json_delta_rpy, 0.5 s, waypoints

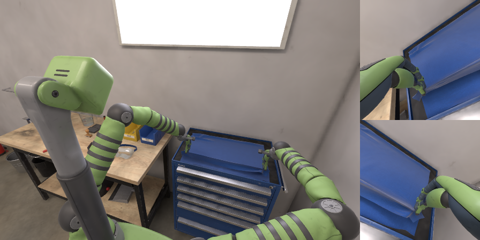R 704 -495 1022, 0 0 -100, 100 0 0, 0, tips 12 37 145, 21 44 142, 6 48 143. L 703 1 1023, 0 0 -100, -100 1 0, 0, tips 14 -35 146, 23 -46 142, 6 -49 143. Camera -174 -262 1761, 83 29 -48, 33 -94 -1

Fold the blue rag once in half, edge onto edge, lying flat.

{"right": {"position": {"x": 0.3, "y": 0.3, "z": 0.0}, "rotation": {"roll": 0.0, "pitch": -0.1, "yaw": 0.0}, "thumb": {"thumb_x": 4.8, "thumb_y": 30.1, "thumb_z": -5.7}, "index": {"index_x": -1.8, "index_y": -13.9, "index_z": -6.7}, "middle": {"middle_x": -0.2, "middle_y": -10.8, "middle_z": -4.8}}, "left": {"position": {"x": 0.1, "y": 0.8, "z": -0.3}, "thumb": {"thumb_x": 3.1, "thumb_y": -30.8, "thumb_z": -5.1}, "index": {"index_x": -3.3, "index_y": 13.8, "index_z": -6.5}, "middle": {"middle_x": -0.6, "middle_y": 9.5, "middle_z": -4.3}}}
